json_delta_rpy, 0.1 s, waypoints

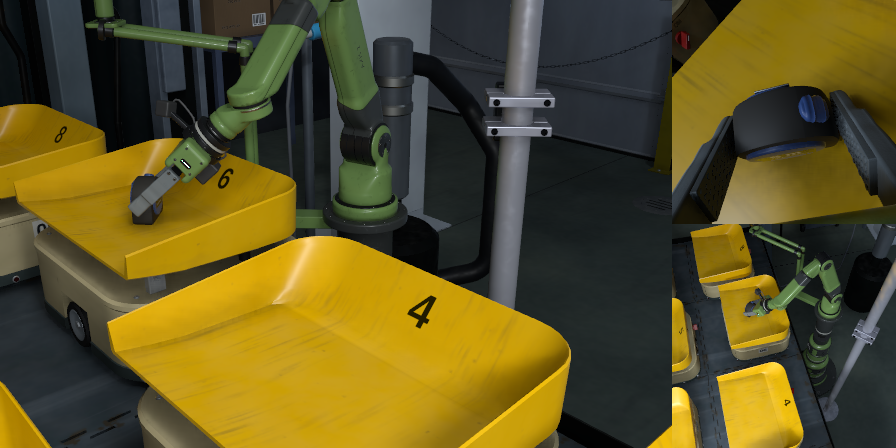R 307 -343 202, 5 -75 -66, -100 -5 -3, 71. Camera 1384 27 614, -92 -6 -38, -6 100 -1

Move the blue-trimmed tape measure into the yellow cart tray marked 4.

{"arm": {"position": {"x": 0.0, "y": 0.0, "z": 5.0}, "rotation": {"roll": -0.2, "pitch": 0.4, "yaw": 0.1}, "grip": 0.51}}
